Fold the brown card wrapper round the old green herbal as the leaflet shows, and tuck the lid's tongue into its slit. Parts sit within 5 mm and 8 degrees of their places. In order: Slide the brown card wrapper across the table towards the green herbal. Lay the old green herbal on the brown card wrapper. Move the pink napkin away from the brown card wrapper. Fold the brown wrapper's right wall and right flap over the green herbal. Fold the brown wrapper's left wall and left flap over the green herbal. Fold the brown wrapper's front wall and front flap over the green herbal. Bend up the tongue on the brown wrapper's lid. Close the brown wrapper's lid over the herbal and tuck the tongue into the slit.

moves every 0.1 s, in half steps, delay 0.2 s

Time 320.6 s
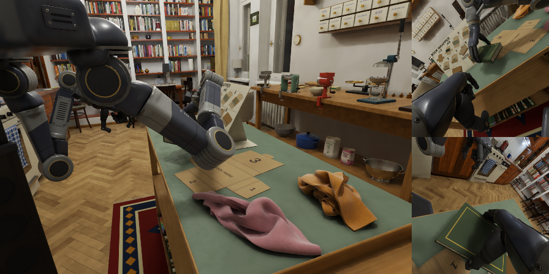C519 R482574464500600500419500559096t515488623i521610621m504609624r488609620l472605601e507561388 L414565460511599504408512464037t514489613i515417614m507456574r490460566l479461559e370587426

R519502467500536500500m501487502r501490503l500498501
R519502467500536500500
R522502468497538500500
R524502466497538500500
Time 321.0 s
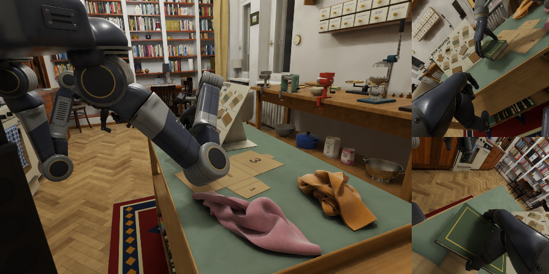C519 R485573457500600501440499580096t514487622i521610621m504609625r488609621l472605602e502567377 L414565460511599504408512464037t514489613i515417614m507456574r490460566l479461559e370587426

R524502466500536500500t497515502i500492503r501490503l500501499e474518464
R522502468500536500500e474520464 L508504501500502500500
R524504469500538500500e471518472 L540508500500508500500
R524504469500538500500 L575512501500516500500
